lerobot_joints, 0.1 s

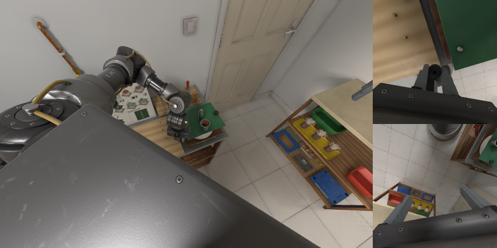R joints 131 25 -130 84 -75 38 141, 577 -291 536, 0 0 -100, 0 100 0, 110. L joints 70 35 -112 118 -66 -30 12, 352 234 124, 0 0 -100, 38 -92 0, 29. Torso joints 913. Base. Head 32 59. Camera 108 36 813, 43 27 -86, 53 -85 0
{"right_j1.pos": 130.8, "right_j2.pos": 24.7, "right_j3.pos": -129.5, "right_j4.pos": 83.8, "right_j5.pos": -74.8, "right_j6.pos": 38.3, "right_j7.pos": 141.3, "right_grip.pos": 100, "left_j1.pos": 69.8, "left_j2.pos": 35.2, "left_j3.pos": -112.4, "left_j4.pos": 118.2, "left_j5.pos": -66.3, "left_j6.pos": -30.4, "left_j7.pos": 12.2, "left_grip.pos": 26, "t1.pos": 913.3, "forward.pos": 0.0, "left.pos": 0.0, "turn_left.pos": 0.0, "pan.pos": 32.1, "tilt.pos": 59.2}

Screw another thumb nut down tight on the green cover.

{"right_j1.pos": 130.7, "right_j2.pos": 24.7, "right_j3.pos": -129.5, "right_j4.pos": 83.8, "right_j5.pos": -74.8, "right_j6.pos": 38.3, "right_j7.pos": 141.3, "right_grip.pos": 100, "left_j1.pos": 73.0, "left_j2.pos": 34.3, "left_j3.pos": -109.1, "left_j4.pos": 117.8, "left_j5.pos": -70.3, "left_j6.pos": -25.7, "left_j7.pos": 31.2, "left_grip.pos": 16, "t1.pos": 913.3, "forward.pos": 0.1, "left.pos": 0.1, "turn_left.pos": 0.0, "pan.pos": 32.0, "tilt.pos": 59.2}
